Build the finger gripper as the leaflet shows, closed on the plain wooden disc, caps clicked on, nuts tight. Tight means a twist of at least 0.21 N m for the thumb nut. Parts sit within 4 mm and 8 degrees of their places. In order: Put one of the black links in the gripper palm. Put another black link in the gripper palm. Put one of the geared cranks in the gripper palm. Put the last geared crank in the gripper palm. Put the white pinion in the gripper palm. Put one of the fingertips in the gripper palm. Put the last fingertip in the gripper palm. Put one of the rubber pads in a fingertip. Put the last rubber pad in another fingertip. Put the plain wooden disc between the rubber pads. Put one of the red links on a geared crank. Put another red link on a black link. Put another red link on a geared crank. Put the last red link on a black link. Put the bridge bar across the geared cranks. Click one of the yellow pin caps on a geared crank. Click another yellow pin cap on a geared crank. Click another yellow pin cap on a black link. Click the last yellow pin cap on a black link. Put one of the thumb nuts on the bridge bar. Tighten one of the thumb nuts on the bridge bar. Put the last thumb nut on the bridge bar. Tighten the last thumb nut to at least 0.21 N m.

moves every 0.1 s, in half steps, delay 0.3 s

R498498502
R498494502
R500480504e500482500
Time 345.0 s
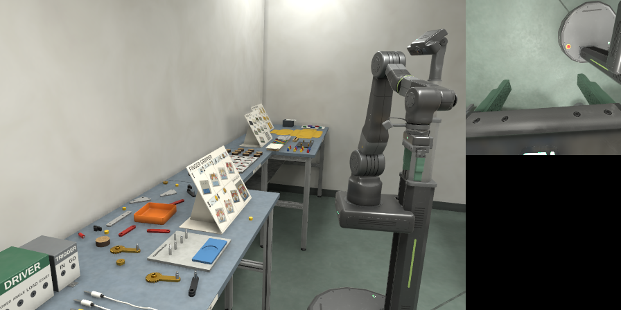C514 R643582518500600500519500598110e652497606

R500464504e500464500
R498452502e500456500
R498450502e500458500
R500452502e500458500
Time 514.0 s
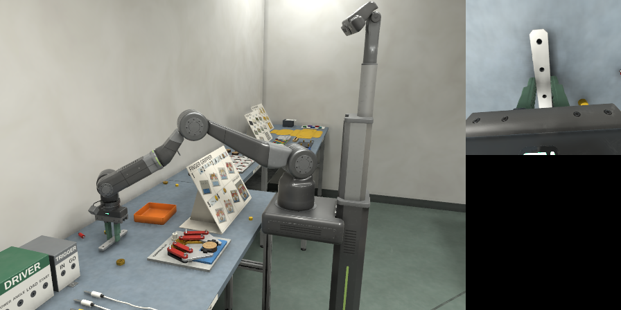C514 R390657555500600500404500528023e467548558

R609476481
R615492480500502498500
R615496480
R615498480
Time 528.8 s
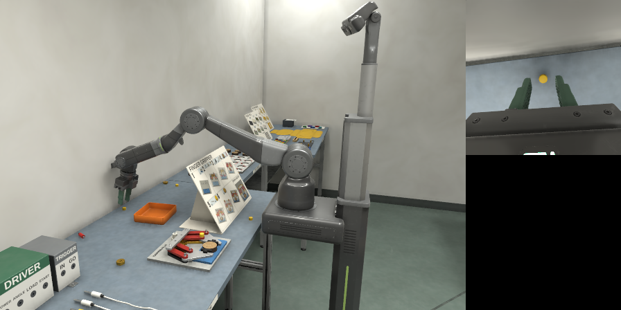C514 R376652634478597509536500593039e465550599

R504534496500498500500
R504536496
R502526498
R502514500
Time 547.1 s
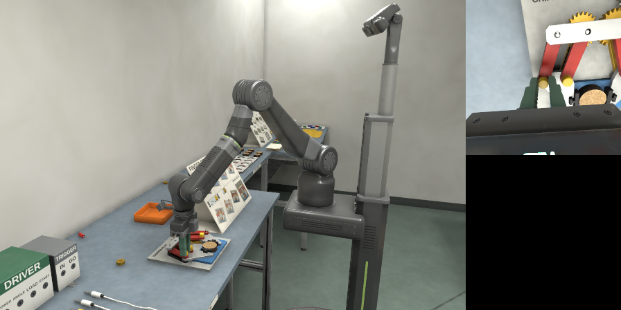C514 R462651517501600499532500595023e518521539

R502482502
R502468502
R504466502
R504470502
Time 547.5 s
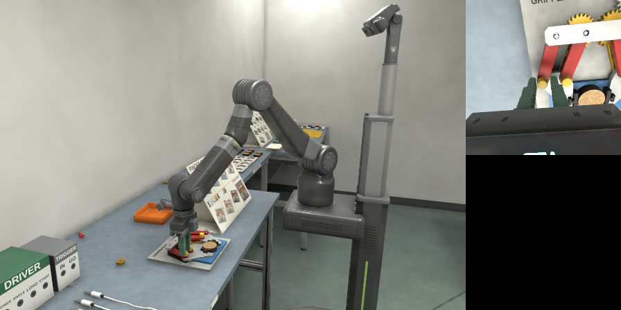C514 R462651517501600500532500595023e518521539

R502484500
hold
hold
R502498502
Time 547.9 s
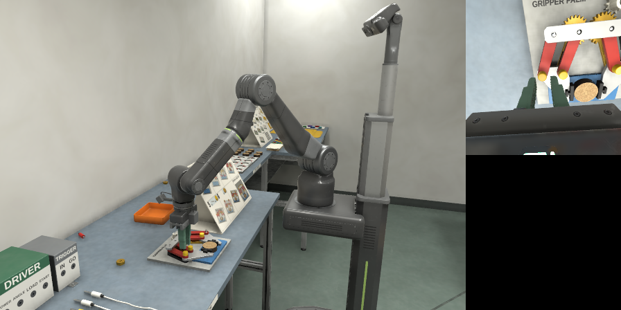C514 R462644517501600500532500595023e520517541

B501499500
B507494500
B518484500
B529475500
B535470500
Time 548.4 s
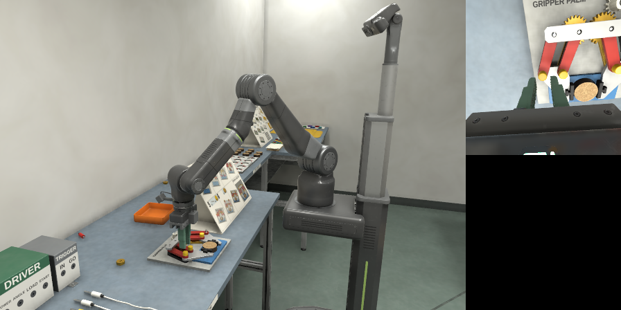C514 R462644517501600500532500595023e521517541

B533471500
B525478500
R504498496 B513489500
hold
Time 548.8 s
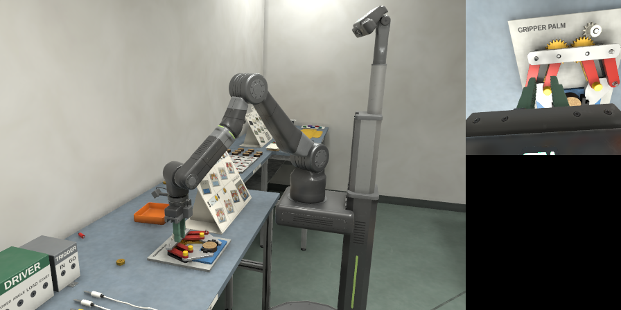C514 R455644530501600500532500595023e513517554

hold
hold
hold
hold
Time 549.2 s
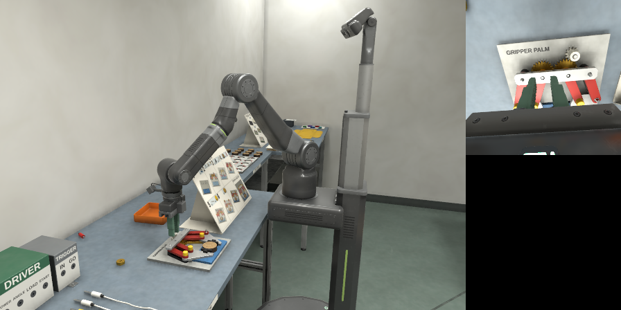C514 R450644538501600500532500595023e509517562

hold
hold
R487474511500498500516
R466454525
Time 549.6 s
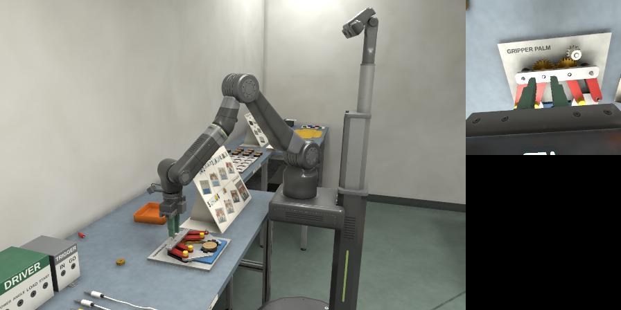C514 R450644537501600500532500595023e509517562

R438458546500496500500
R417478565500492500500
R411492580500490500500
R413496588500492500500
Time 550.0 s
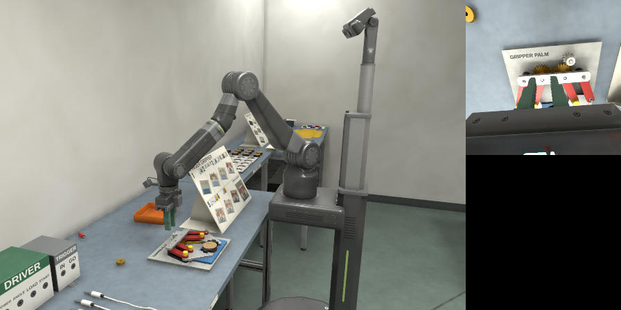C514 R446639540501600500531500595023e508516565

R424498595500492502500
R435500602500492502500
R447500609500492500500
R458500614500490500500
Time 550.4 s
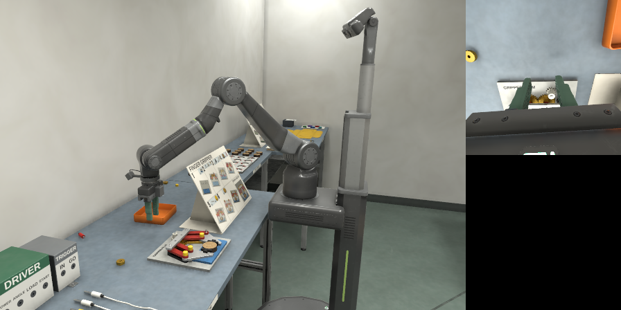C514 R425636559501600500524500597039e498520574

R470500619500490502500
R482500622500492502500
R495500623500492502500
R505500622502492500500
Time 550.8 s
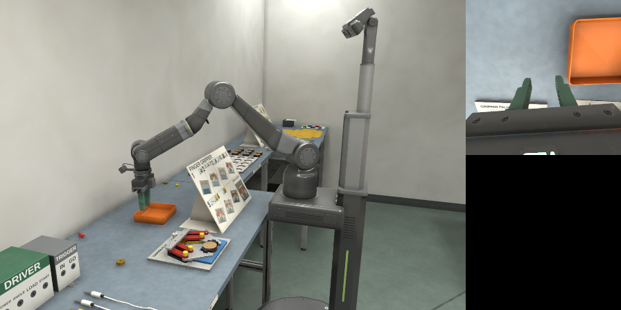C514 R414636583501600499517500598039e490524586

R512500621502492500500
R521502623500492500500
R527504622500492500500
R528504620500490500500
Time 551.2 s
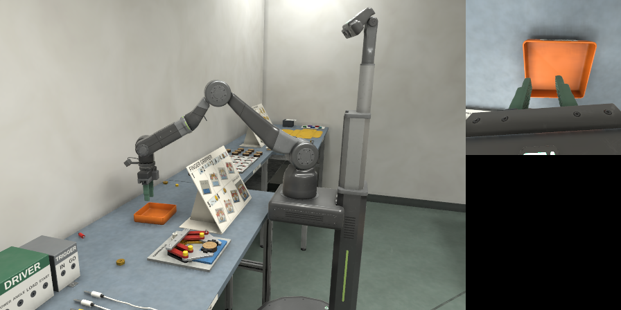C514 R412637607501600499512500599039e487524600

R532504620500490500500
R532504620502492502500
R532504620502492502500
R532504618500492500500
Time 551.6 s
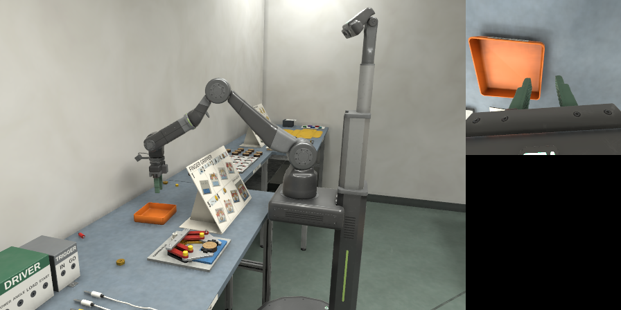C514 R418638637501600499504501600039e488523615

R530506620500492500500
R528510620502492500500
R522512621502492500500
R516512619500492500500
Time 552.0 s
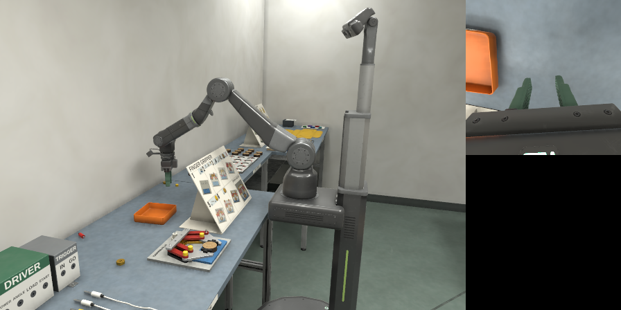C514 R425639663500600499498501600039e489523630

R508514620500492500500
R500520618502492500500
R490526615502492500500
R483532604500492500500
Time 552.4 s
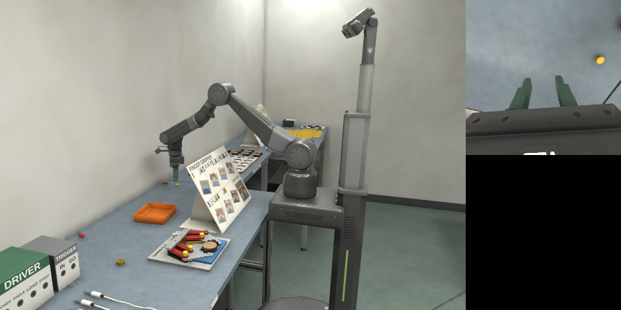C514 R429642690501600499491501600039e490528645

R482536574500494500500
R488534543502496502500
R493520517
hold
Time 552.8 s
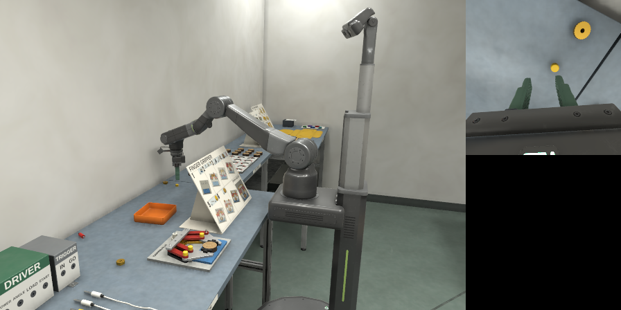C514 R427648712501600499486501599039e488544660

hold
hold
R502498498
hold
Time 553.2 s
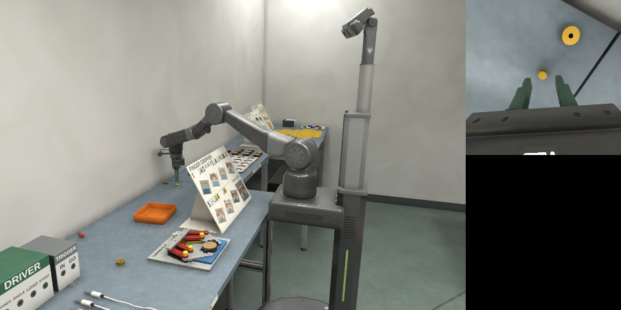C514 R425653718501600500484501599039e486552663

R502508498
R500524496
R500534496
R500530498
R502518498
R502506498
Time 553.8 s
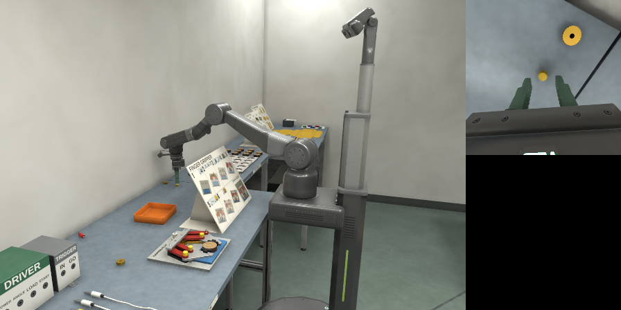C514 R425655718501600500484500599039e486553663

hold
hold
R500498498500500500461
hold
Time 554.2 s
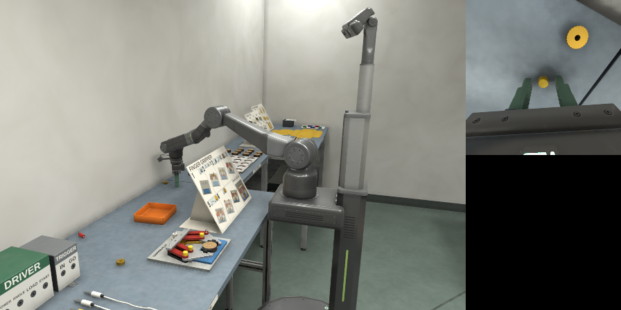C514 R424660718501600500484500599039e485556664

hold
hold
hold
hold
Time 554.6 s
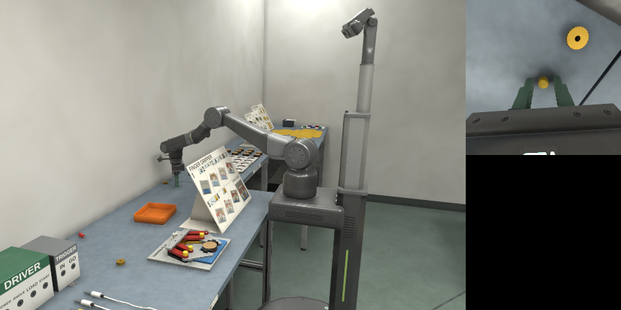C514 R424660718501600500484500599022e485556664

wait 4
R502498496
hold
hold
hold
R500464496
R493430489
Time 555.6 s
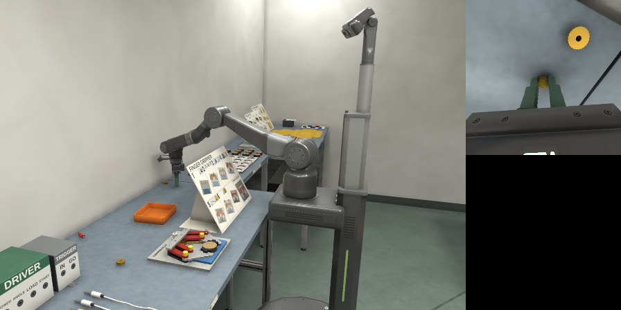C514 R424660717501600500484500599016e485556664

R474418460
R459432425
R457458397
R466482382
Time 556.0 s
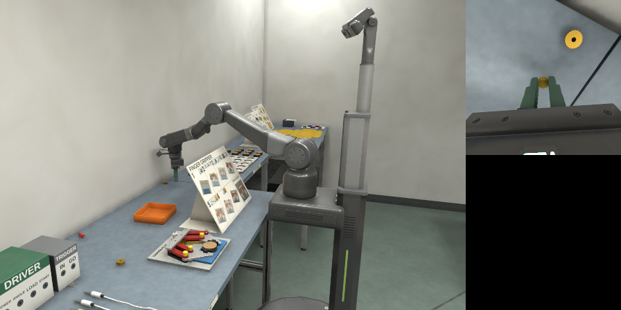C514 R423651716500600500484500599016e486551662

R473496376
R481498373
R487498373
R491498372
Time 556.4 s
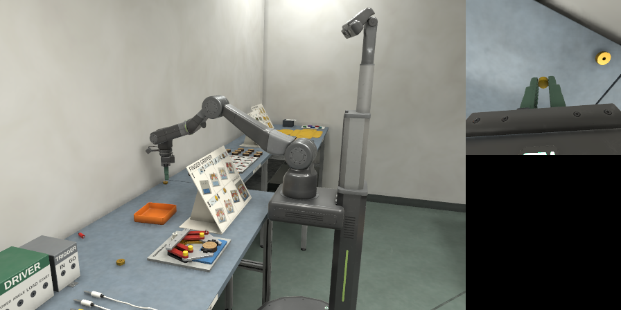C514 R414643693501600500484500599016e483543650

R493498374500490500500
R495498374500478500500
R499498374498466500500
R501498373498456500500
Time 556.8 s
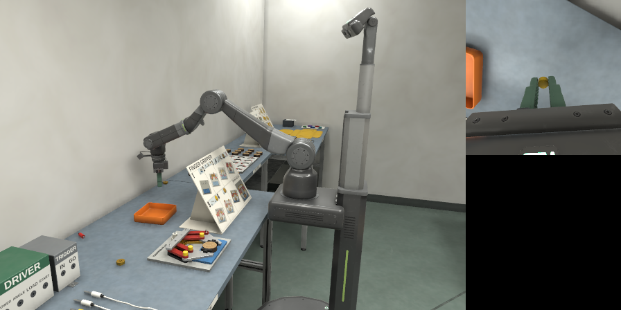C514 R411643665501600500483500599016e482535634

R505498373500454500500
R505498373500454500500
R509496373498454500500
R511498375498454500500
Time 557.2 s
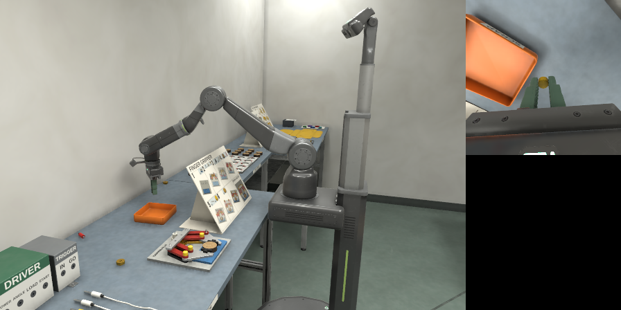C514 R410643637501600500456500590016e482531618

R513498374498454500500
R515498376498456500500
R519498376500462500500
R523498376500470500500
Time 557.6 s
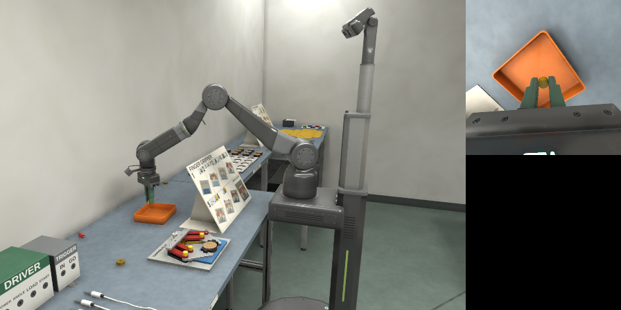C514 R412643608501600500428500569016e484528603

R528498377498484500500
R530496379
R536496380
R542498380
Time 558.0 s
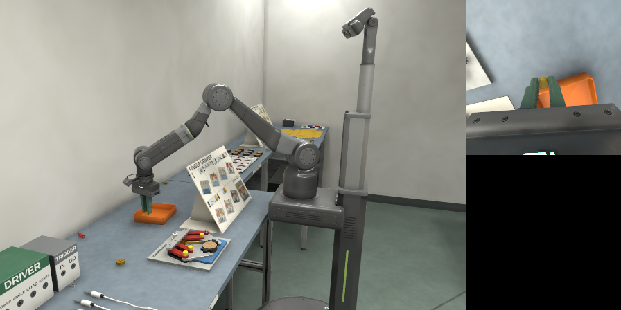C514 R416643581501600501412500548016e488527587

R550498385
R561498390
R578498405
R594498424
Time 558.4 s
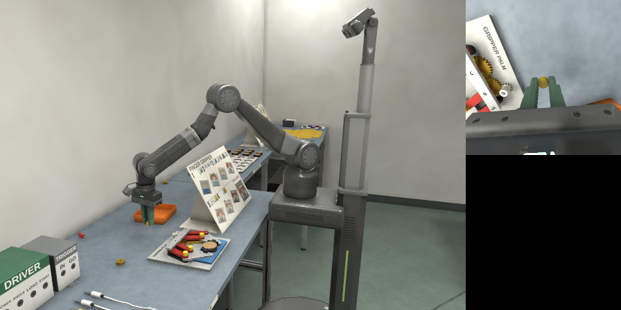C514 R424643554501600500412500548016e494526573

R609496464
R619496506
R614496544
R603498571
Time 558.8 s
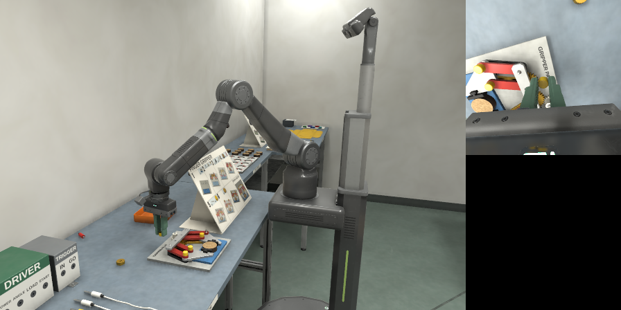C514 R442643535500600500412500548016e503522562

R590502587
R578506590
R556516571
R534524545
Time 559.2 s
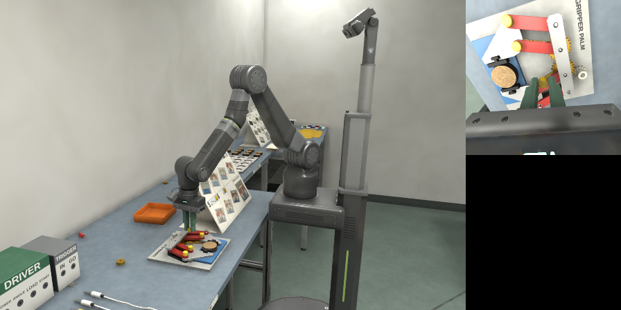C514 R466643546500600499412500548016e515510564

R516518521
hold
R502498504
hold
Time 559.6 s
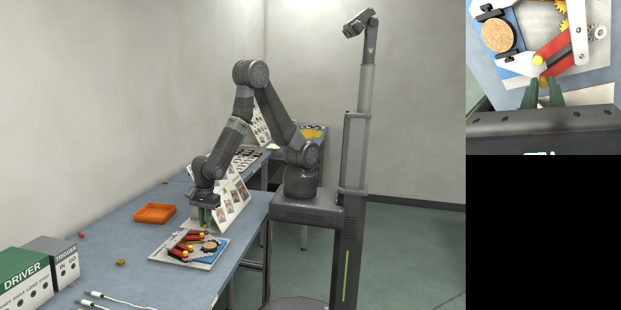C514 R476646558500600499412501548016e517506569

hold
hold
R500500502
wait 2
R502500502
hold
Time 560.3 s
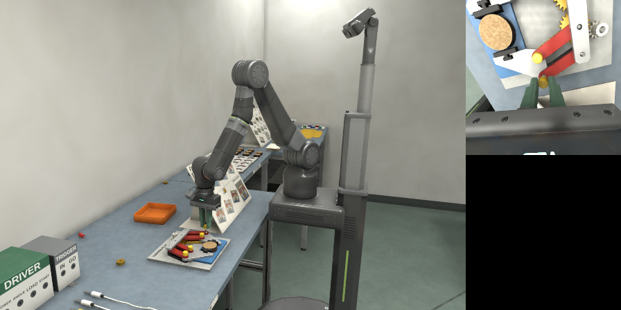C514 R477647559501600500412501548016e517506569

hold
R502504502
R502510504
R500516504
R500518502
R502520502
R502520502
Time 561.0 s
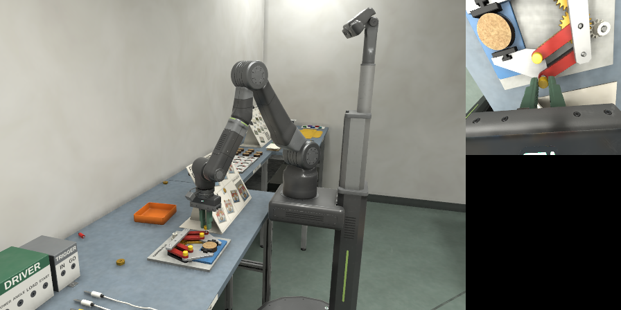C514 R477649559501600500412501548016e516507569

R502520502
R502516502
R502504502
R502492502
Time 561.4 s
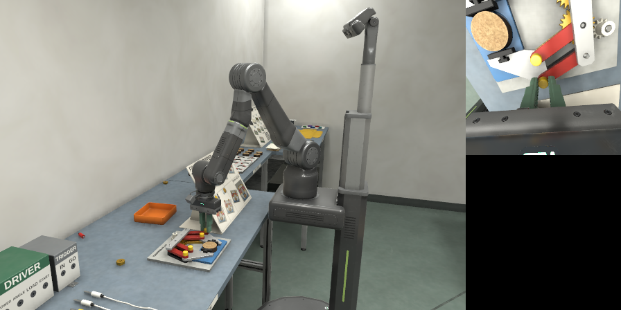C514 R477651559500600499412500548016e514509568

R502490502
hold
hold
R502492502
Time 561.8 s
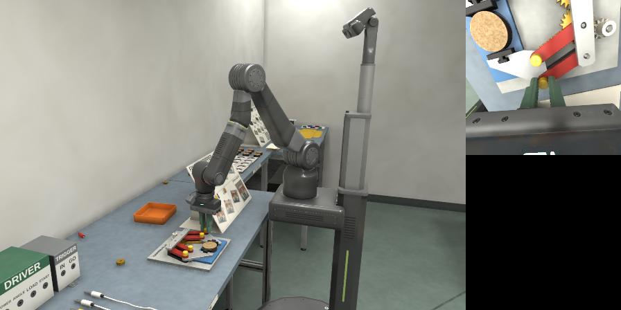C514 R477651559501600500412501548016e514509568

hold
R502492502
hold
R502496502
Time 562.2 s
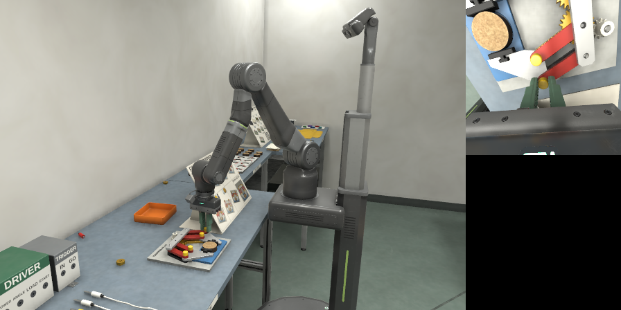C514 R476650559501600500412501548016e515508568

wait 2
R502502498
R500506496500500500510
R500504496500500500507
hold
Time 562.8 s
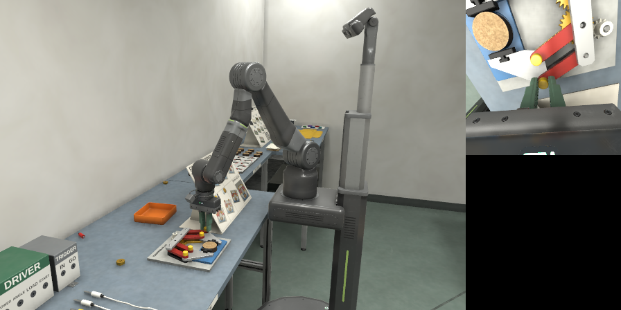C514 R476650559501600500412501548016e515508568

hold
R502494502
R502464502
R498430502500500500503
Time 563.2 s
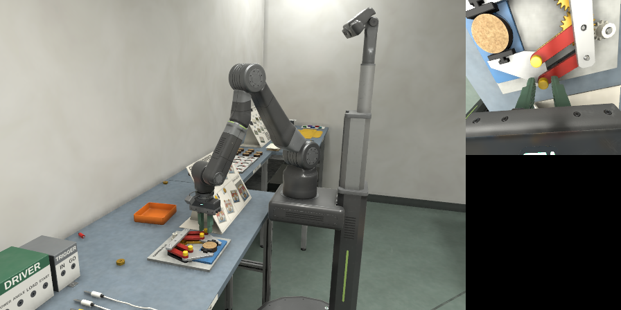C514 R476651559501600500412501548026e514509567

R488400503
R474386506500500500527
R451390512
R425406518
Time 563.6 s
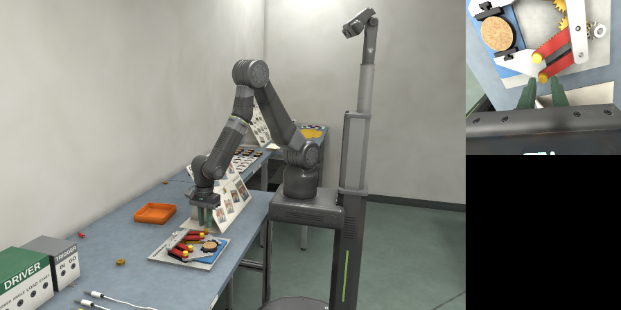C514 R476646559501600500412501548023e519504571

R402432527
R389458536
R386482548
R387494558
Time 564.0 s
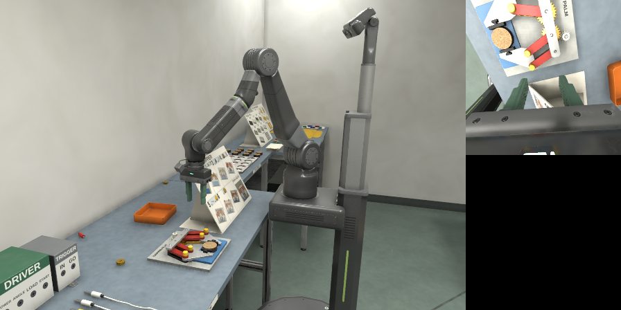C514 R465620561501600500412501548050e526495581

R394498569500502502500
R400500579500508502500
R411500590498518504500
R422500599496528504500
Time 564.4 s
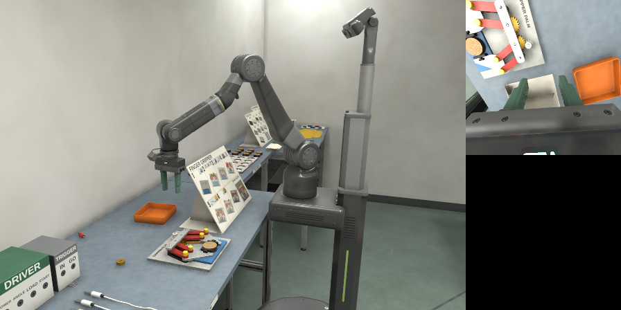C514 R440615571501600500412501548050e513502585

R435498610496534504500
R446498617496534504500
R460498620497534506500
R470498623497534506500
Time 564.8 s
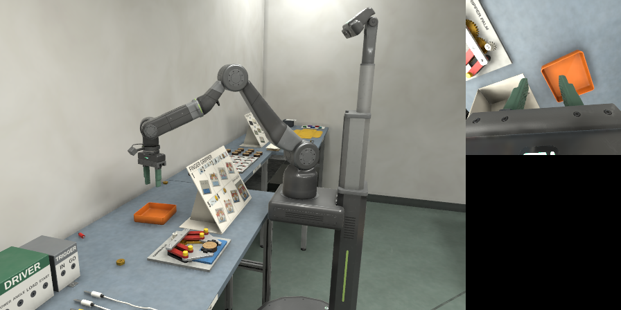C514 R420615590500600498419501559050e501510594

R481498626497534506500
R489498627499534506500
R497498629498534504500
R501498628498534504500
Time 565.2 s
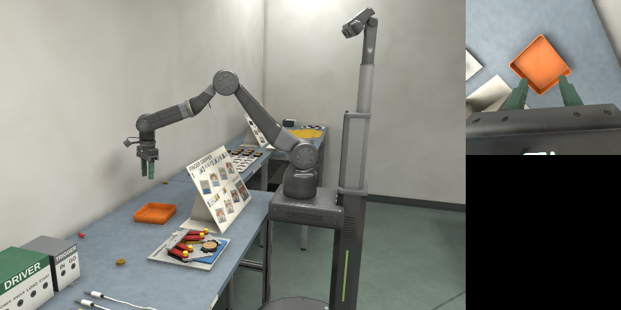C514 R410615616496600496437501578050e495514607

R507500628499534506500
R511498628499534506500
R513496627499534506500
R513498627501534506500
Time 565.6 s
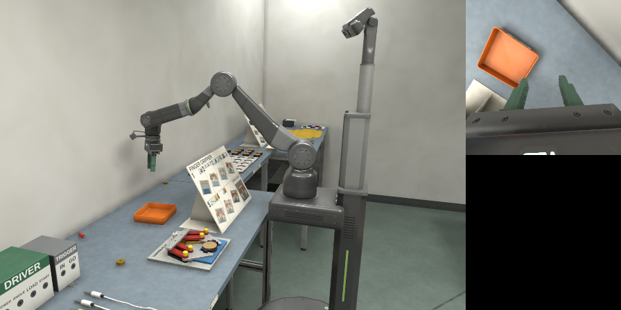C514 R408615645491600495459501591050e493516621

R515500627501534506500
R515500627501534506500
R513502627503534506500
R509510626503534506500
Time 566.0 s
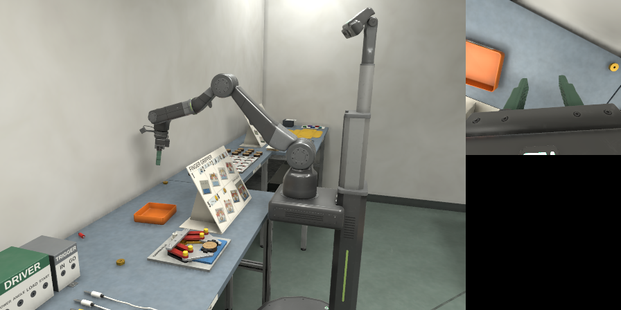C514 R410615669486599496481501598050e494519635

R502526620503532506500
R496544613503530506500
R484568596503526506500
R478590576502522504500
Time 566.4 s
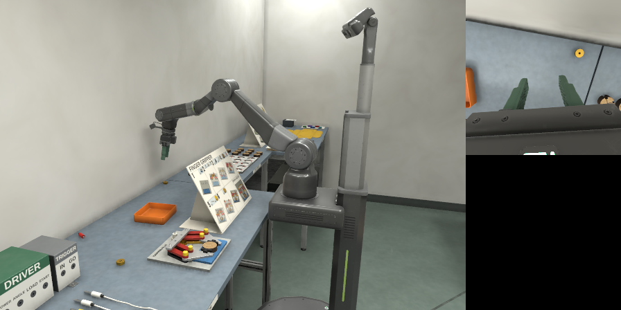C514 R413616701482598502511500599050e494525649

R478606550502516504500
R482610528502510504500
R489592511
R496566502
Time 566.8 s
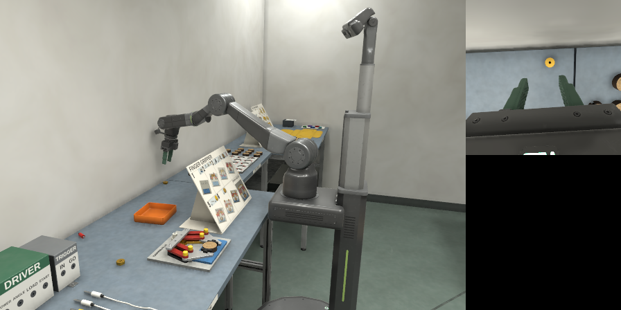C514 R410631723479598507531500595050e489544661

R500532498500500500500
hold
hold
hold
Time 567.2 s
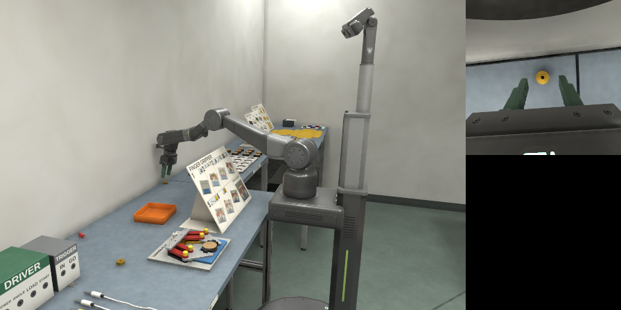C514 R407651728479597508535500594050e484560665

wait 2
R502496496
hold
R502498496
hold
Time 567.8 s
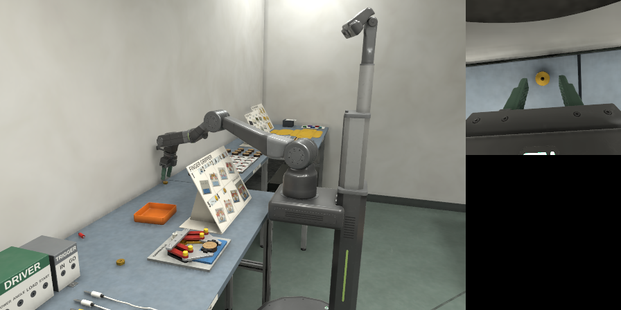C514 R407652728479597508535500594050e484561665

hold
R502514498500510500500
R502532498500518500500
R502536496500512500500
